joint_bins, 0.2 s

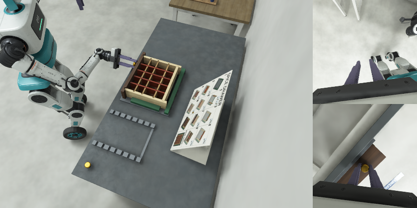R joints 37 8 -66 78 -53 -89 147, 633 -149 51, 86 -50 0, 28 49 83, 29. L joints -39 110 61 125 115 -97 47, 331 301 196, 0 0 -100, -9 -100 0, 34. Torso joints 354. Base. Camera 624 -1028 1021, 9 50 -86, 99 -17 0

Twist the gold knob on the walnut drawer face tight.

128 128 128 128 128 128 128 90 128 128 128 128 128 128 128 68 128 128 128 128
